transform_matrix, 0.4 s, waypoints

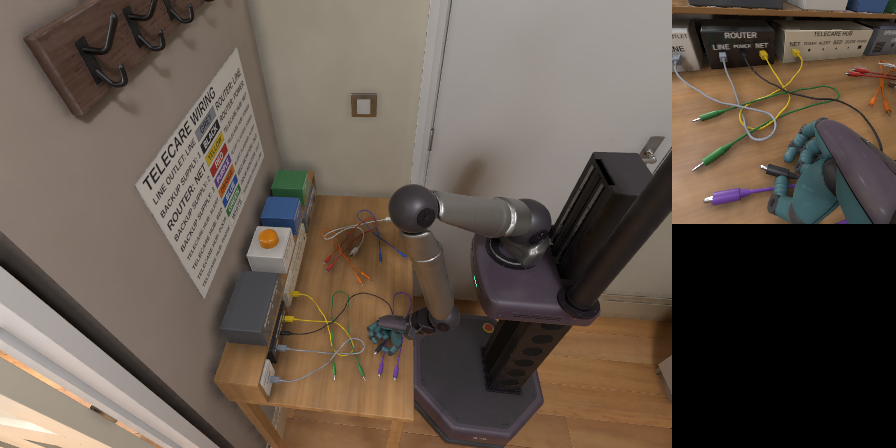R 400 207 798, 31 41 -86, 79 -61 0, 8, tips 18 30 106, 18 64 108, 6 43 74, -10 40 66, -21 39 60. Base. Camera 394 685 1845, 14 -67 -73, -99 -13 -6
matrix: 0.523 0.795 0.307 0.400 0.682 -0.607 0.408 0.207 0.511 -0.004 -0.860 0.798; gripper: 0.008; thumb: 0.018 0.030 0.106; index: 0.018 0.064 0.108; middle: 0.006 0.043 0.074; ring: -0.010 0.040 0.066; little: -0.021 0.039 0.060
base: 0.000 0.000 0.000

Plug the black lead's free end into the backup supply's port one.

matrix: 0.523 0.795 0.307 0.401 0.682 -0.607 0.407 0.207 0.510 -0.003 -0.860 0.797; gripper: 0.000; thumb: 0.018 0.034 0.107; index: 0.018 0.055 0.108; middle: 0.007 0.044 0.074
